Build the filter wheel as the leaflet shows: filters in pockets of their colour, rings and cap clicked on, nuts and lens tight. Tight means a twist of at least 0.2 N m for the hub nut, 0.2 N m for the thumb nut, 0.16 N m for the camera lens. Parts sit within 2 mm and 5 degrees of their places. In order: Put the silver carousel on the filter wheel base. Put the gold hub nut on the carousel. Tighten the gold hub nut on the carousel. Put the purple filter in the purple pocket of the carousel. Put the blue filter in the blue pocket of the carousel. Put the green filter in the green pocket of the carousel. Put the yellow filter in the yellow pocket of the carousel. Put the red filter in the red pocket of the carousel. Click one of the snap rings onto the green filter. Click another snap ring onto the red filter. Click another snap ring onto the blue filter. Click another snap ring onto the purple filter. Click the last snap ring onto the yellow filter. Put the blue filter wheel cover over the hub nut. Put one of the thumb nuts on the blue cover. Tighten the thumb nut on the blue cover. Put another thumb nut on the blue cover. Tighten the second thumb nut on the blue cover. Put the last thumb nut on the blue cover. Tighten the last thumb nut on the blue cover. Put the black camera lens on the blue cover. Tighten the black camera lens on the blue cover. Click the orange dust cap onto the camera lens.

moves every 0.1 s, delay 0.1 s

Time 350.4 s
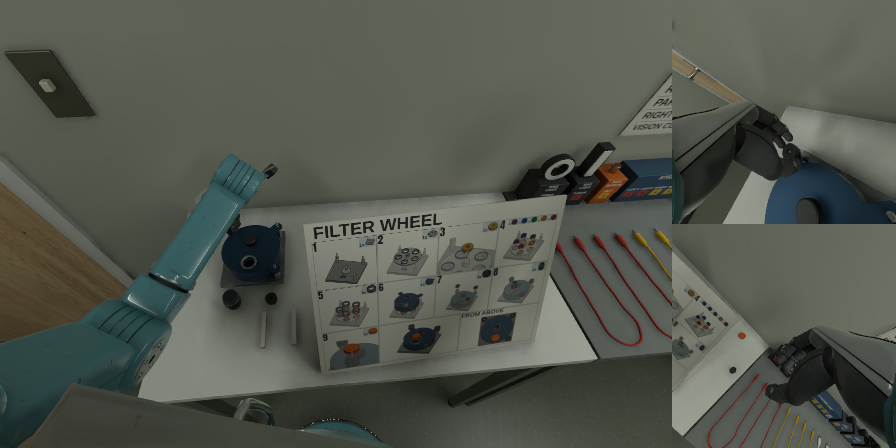C552 R626570312500600500480500598034t515522625i524572625m506571625e626567235 L438638356501600501593499464027t515474624i524432625m506432625e429603279 E510552

hold
hold
hold
hold
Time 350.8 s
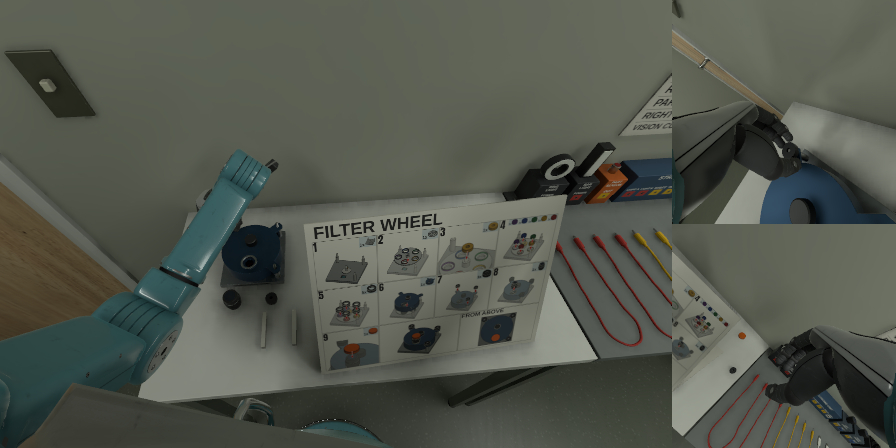C552 R627570312500600500480500598034t515522625i524572625m506571625e626567235 L438638356500600500595500469027t515474624i524432625m506432625e433602281 E510552

hold
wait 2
L500501500500503500500t500495500i500504500m500505500
L500501500500508500500t500490500i500510500
L500501500500517500500t500496500m500505500
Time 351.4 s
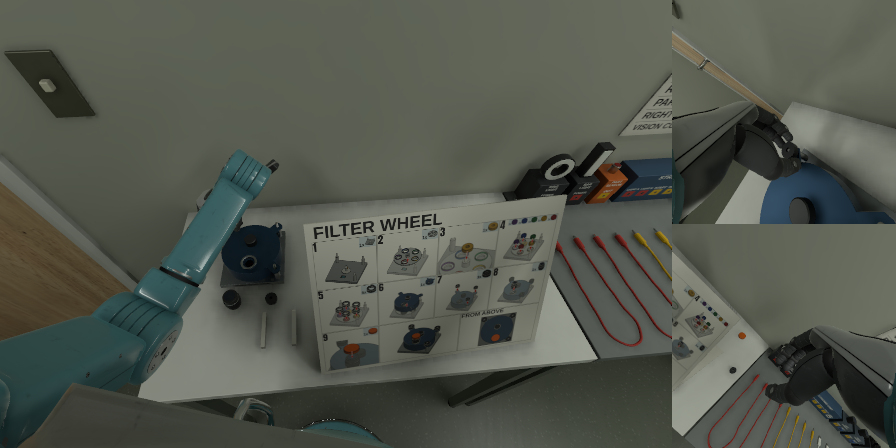C552 R626570312500600500479500598034t515522625i524572625m506571625e626567235 L438638356500600500594500467026t515473624i524433625m506433625e433602281 E510552

L499500500500525500500t500501500i500502500m500501500e474503487
L499501500500537500500t500496499m500503499
L500501500500548500500t500490497i499502498m500504498
L499500499500553499500t500487496i499504498m500505498
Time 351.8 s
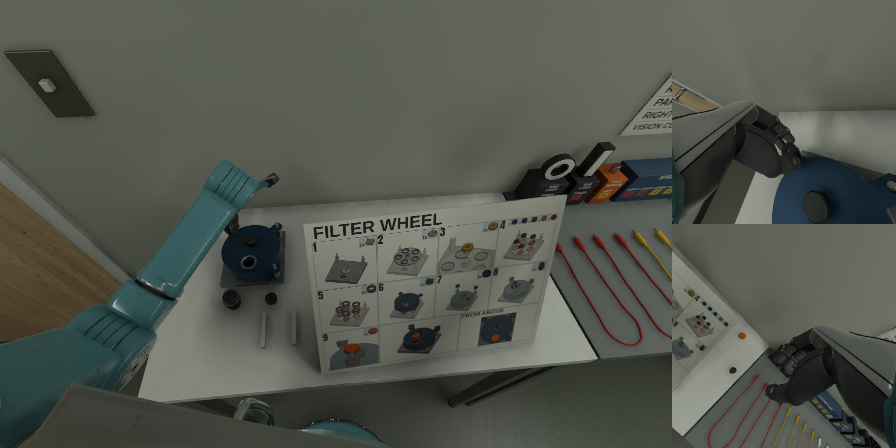C552 R626570312500600500479500598034t515522625i524572625m506571625e626567235 L438638356500600500576500435020t516472625i524437626m506436626e422603276 E510552

L499500500500554499500e446481485
L499500500500554499500i499506499m500505498
L499499500500553499500
L499500501500552499500
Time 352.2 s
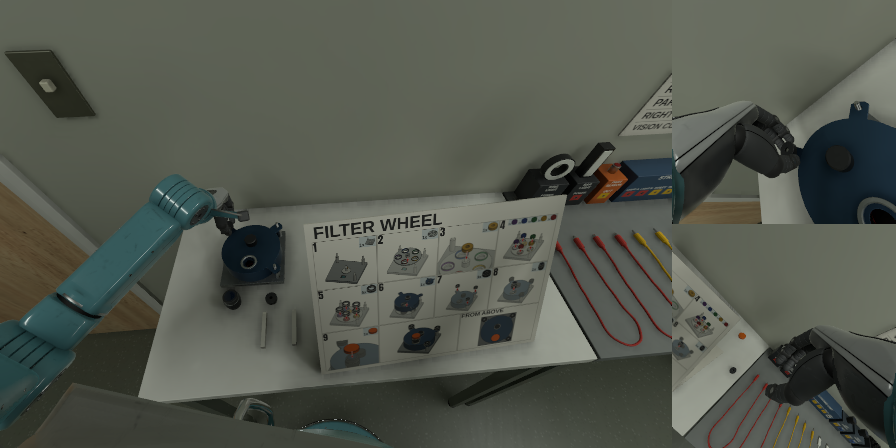C552 R627570312500600500479500598034t515522625i524572625m506571625e626567235 L438639356499600500507500400017t516469624i524437625m506437625e401596270 E510552

L499500501500550499500
L499499501500548499500
L499500501499547499500
L498500501499548499500
